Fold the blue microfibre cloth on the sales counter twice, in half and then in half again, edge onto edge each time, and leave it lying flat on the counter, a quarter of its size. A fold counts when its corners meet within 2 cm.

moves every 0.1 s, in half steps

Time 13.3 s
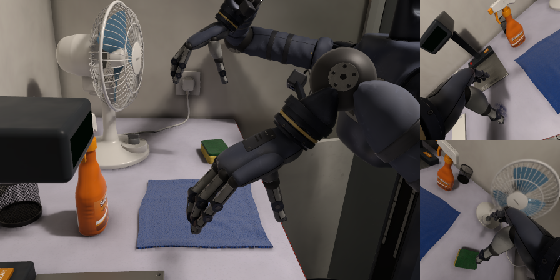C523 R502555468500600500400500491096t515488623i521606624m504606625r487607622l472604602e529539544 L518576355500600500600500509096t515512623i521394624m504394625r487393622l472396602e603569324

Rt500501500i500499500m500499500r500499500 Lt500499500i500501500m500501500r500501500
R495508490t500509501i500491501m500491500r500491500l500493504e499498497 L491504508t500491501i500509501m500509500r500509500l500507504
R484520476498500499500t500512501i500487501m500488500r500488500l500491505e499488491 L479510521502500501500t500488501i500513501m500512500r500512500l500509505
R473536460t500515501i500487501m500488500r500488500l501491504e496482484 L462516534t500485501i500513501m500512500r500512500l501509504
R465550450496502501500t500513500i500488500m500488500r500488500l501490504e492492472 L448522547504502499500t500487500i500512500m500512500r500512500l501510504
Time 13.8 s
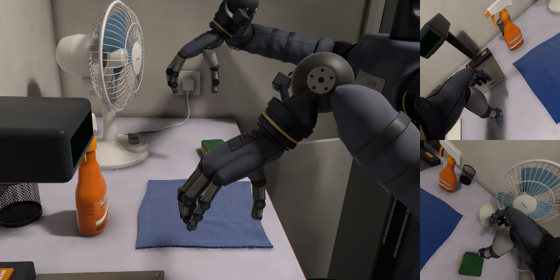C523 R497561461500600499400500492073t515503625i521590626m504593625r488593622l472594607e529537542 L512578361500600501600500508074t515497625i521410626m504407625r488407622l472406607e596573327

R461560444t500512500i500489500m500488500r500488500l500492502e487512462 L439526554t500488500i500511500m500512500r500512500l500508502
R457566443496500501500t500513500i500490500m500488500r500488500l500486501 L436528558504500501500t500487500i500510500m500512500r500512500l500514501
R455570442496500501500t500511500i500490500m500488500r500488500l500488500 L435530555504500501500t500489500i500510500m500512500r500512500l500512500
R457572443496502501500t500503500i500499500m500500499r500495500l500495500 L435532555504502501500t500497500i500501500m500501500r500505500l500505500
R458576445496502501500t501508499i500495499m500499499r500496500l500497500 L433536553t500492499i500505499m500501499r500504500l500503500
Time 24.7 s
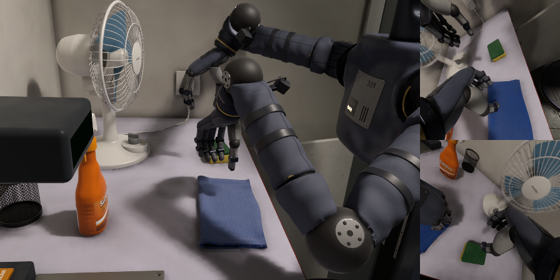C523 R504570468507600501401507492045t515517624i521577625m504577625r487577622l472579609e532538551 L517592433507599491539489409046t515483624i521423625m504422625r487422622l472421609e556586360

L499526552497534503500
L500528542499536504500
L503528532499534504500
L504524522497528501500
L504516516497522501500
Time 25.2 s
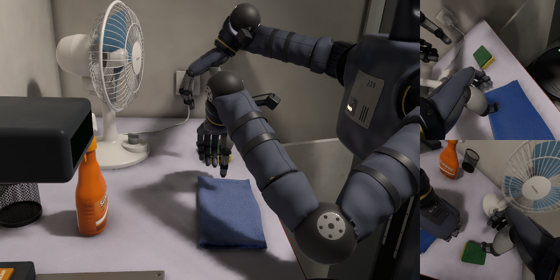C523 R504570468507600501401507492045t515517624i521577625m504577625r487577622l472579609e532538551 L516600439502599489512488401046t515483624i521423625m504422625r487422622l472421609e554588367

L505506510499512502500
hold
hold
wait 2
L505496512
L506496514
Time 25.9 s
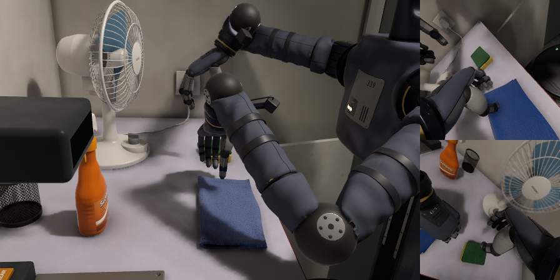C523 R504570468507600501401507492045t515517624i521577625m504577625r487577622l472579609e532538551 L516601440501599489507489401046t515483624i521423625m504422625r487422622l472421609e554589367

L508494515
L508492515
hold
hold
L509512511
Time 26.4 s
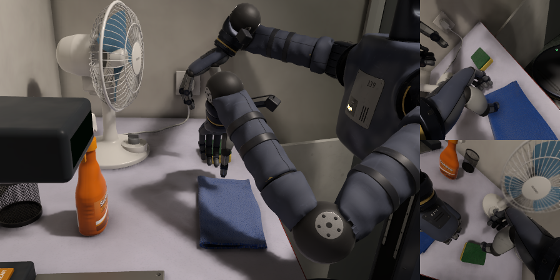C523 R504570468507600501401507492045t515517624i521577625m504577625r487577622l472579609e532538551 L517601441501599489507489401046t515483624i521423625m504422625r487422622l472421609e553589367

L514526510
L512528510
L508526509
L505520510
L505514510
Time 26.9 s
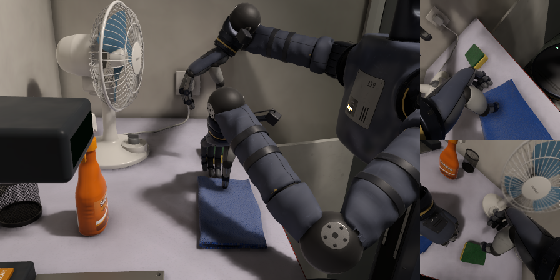C523 R504570468507600501401507492045t515517624i521577625m504577625r487577622l472579609e532538551 L518608441501599489507489401046t515483624i521423625m504422625r487422622l472421609e557593366

hold
hold
Lt500495500i500503500m500503500r500504500l501504500
Lt500494500i500504500m500504500r500505500
Lm500504500r500505500l500504500
Lt500496500i500504500m500504500r500505500l500504500
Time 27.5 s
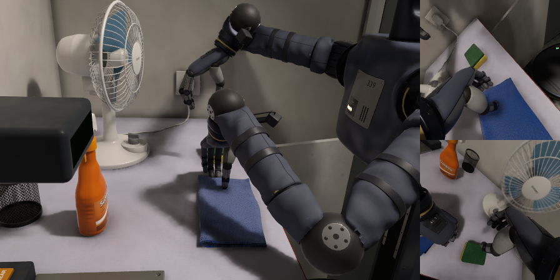C523 R504570468507600501401507492045t515517624i521577625m504577625r487577622l472579609e532538551 L518609441501599489507489401039t515480624i521426625m504425625r487426622l473424609e557593366

Lt500496500i500504500m500504500r500505500l500504500
Lt500496500i500504500m500504500r500505500l500505500
Lt500496500i500504500m500504500r500505500l500505500
Lt500496500i500504500m500504500r500505500l500505500
Lt500495500i500504500m500504500r500505500l500505500
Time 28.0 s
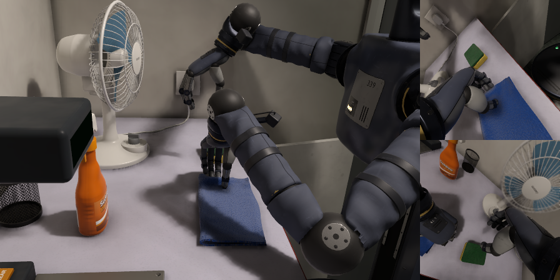C523 R504570468507600501401507492045t515517624i521577625m504577625r487577622l472579609e532538551 L518609441501599489507489401028t515475625i521432625m504432625r487435622l472432609e557593366

Lt500495500i500504501m500504501r500505500l500505500
Lt500494500i500504501m500504501r500505500l500506500
Lt500494500i500505500m500505500r500505500l500506500
Lt500494499i500507499m500506499r500505500l500506500
Lt500493499i500507499m500506499r500506500l500506500
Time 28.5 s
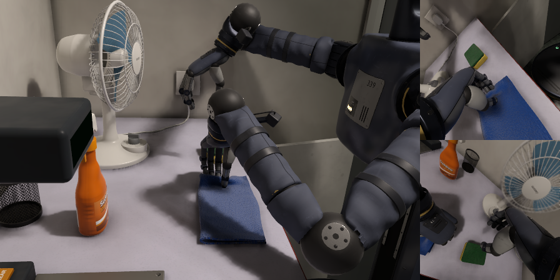C523 R504570468507600501401507492045t515517624i521577625m504577625r487577622l472579609e532538551 L518609441501599489507489401016t515470625i521439626m504439625r487443622l472441609e557593366

Li500506500m500505500r500506500l500506500
Lt500498500i500506500m500505500r500506500l501506500
Li500507500m500505500r500506500l501506500
Li500509499m500506500
Lt500498499i500510498m500506499r500503499
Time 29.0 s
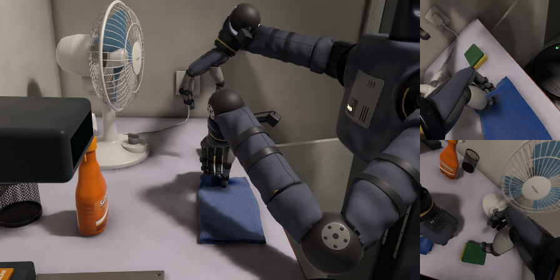C523 R504570468507600501401507492045t515517624i521577625m504577625r487577622l472579609e532538551 L518609441501599489507489401009t515470625i521446627m504446626r487452622l473450610e557593366

Li500508498m500506499
Lt500494499i499504499m500502499
Lt501486497i499505498m500502498
Lt501480495i499508497m500504498
Lt502477492i499511495m500505497
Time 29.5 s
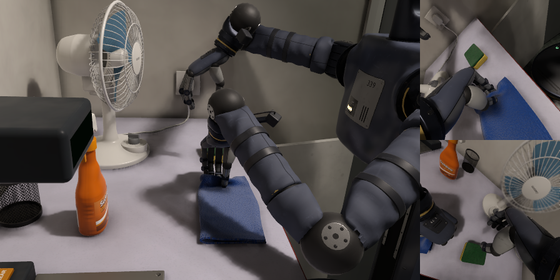C523 R504570468507600501401507492045t515517624i521577625m504577625r487577622l472579609e532538551 L518609441501599489507489401005t515469625i522449626m504448625r487453621l473451610e557593366

L504496508t502478493
L505480504i498512495m501505497
L506460495
L507444483
L506438473
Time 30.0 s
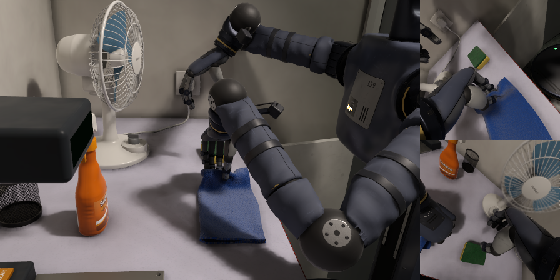C523 R504570468507600501401507492045t515517624i521577625m504577625r487577622l472579609e532538551 L518602438501599489507489401004t515467625i523449626m505448625r487453621l473451610e556590365

L507438458
L508444446
L509458438e521466446
L508474433e532466439
L506490439
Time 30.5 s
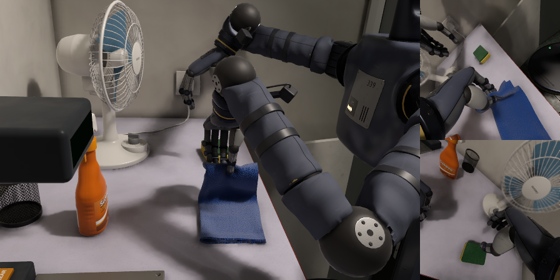C523 R504570468507600501401507492045t515517624i521577625m504577625r487577622l472579609e532538551 L519590420501599489507489401004t515467625i523449626m505448625r487453621l473451610e560581352

L507500452
L507502477
hold
hold
hold
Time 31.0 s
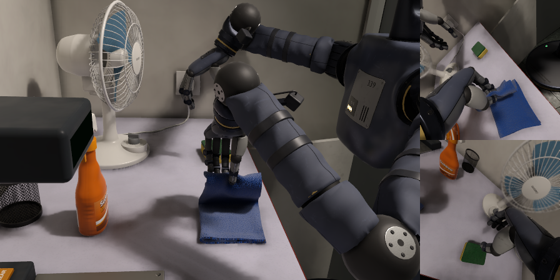C523 R504570468507600501401507492045t515517624i521577625m504577625r487577622l472579609e532538551 L520590412501599489507489401004t515467625i523449626m505448625r487453621l473451610e565581347

hold
L505506491497502501500
L504520474497504501500
L503532470498506499500
L502538473500508500500
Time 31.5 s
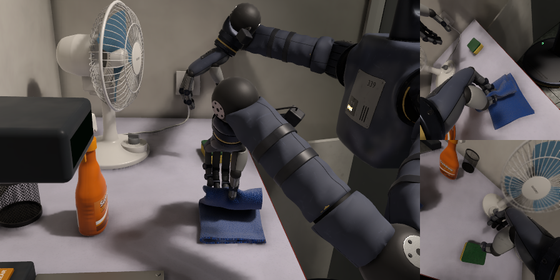C523 R504570468507600501401507492045t515517624i521577625m504577625r487577622l472579609e532538551 L520596405501599489503489401004t516467625i523449626m505448625r487453621l473451610e569582344

L503536484499508502500
L503528497i497512495
L503514505498502499500t501485496i498506498m499501499r500495501l499496500
L504502508t500496498i499494500m499493500r500489501l499491501
Lt500504500i499487501m500488500r500486501l499484501
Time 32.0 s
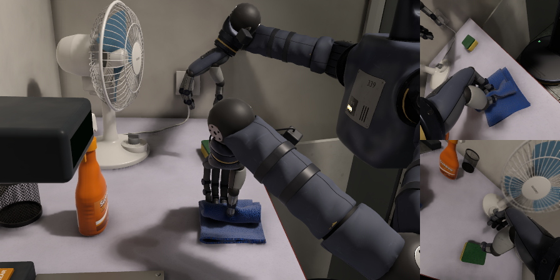C523 R504570468507600501401507492045t515517624i521577625m504577625r487577622l472579609e532538551 L519602402500599489500489401007t515467625i522446627m504444625r487445622l472444610e573584342

Lt500505500i499487499m500488500r501491499l500489500
Lt500506500i499489498r500492499l501491499
Lt500502500i500495498m500497500r500494500l501495499
Li500499500
Lm500501500
Li500501500
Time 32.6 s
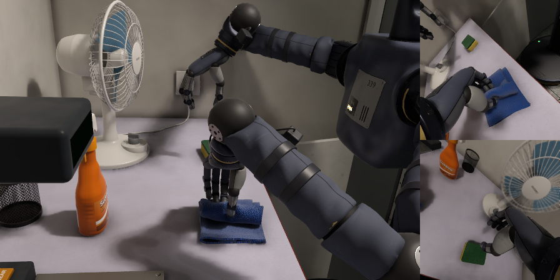C523 R504570468507600501401507492045t515517624i521577625m504577625r487577622l472579609e532538551 L519602402500599489500489401023t515472625i521434626m504434625r487434622l473432609e573584342

L503494511
hold
hold
hold
hold
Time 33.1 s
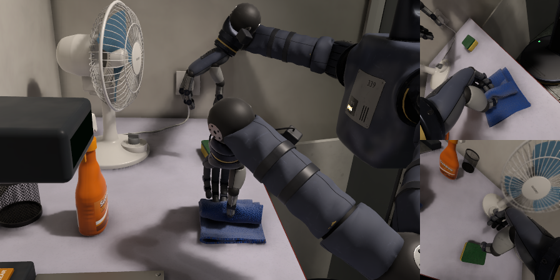C523 R504570468507600501401507492045t515517624i521577625m504577625r487577622l472579609e532538551 L519602402500599489500489401022t515472625i521435625m504435625r487434622l473432609e573584343

L504478499t500505500i500494500m500494500r500495500l500494500
L504458487t500514500i500486500m500486500r500486500l500486500
L505438476t500518500i500482500m500482500r500487500l500483500
L507426471r500488500
L506418466i500494500r500493500e499444475
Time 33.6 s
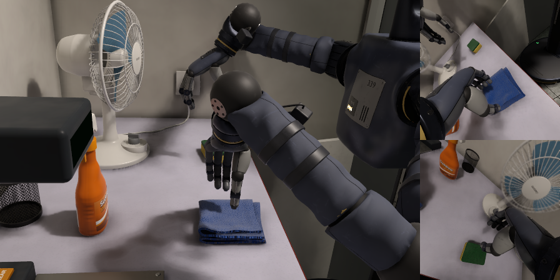C523 R504570468507600501401507492045t515517624i521577625m504577625r487577622l472579609e532538551 L520588394500599489500489401058t515490625i521416625m504416625r487418622l472414609e572578340

L506416466e503428470
L507420471e503434476
L507430477e503448484
L506446487e504460489
R502496515 L506462495e502472492
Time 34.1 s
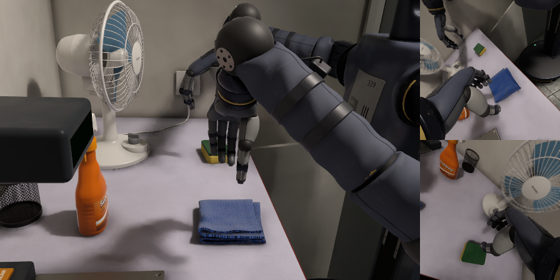C523 R504570468507600501401507492045t515517624i521577625m504577625r487577622l472579609e532538551 L520571385500599489500489401060t515491625i521416625m504416625r487415622l472413609e573562334

L506478502
hold
hold
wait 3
L504492514
hold
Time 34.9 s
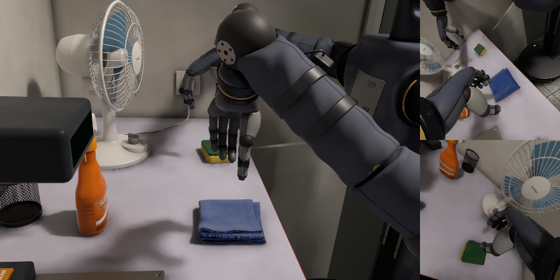C523 R504570468507600501401507492045t515517624i521577625m504577625r487577622l472579609e532538551 L521570384500599489500489401060t515491625i521416625m504416625r487415622l472413609e573561334

hold
hold
hold
hold
hold
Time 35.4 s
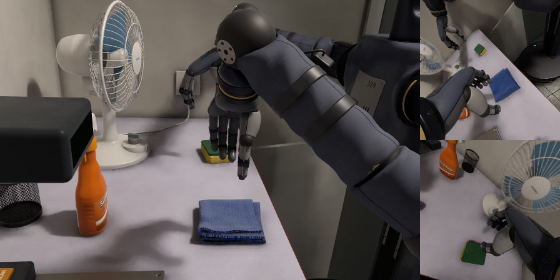C523 R504570468507600501401507492045t515517624i521577625m504577625r487577622l472579609e532538551 L521570384500599489500489401060t515491625i521416625m504416625r487415622l472413609e573561334

hold
hold
hold
hold
hold
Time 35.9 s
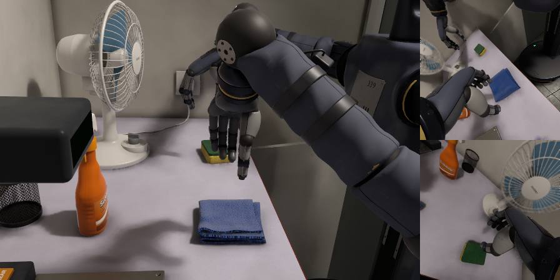C523 R504570468507600501401507492045t515517624i521577625m504577625r487577622l472579609e532538551 L521570384500599489500489401060t515491625i521416625m504416625r487415622l472413609e573561334

done
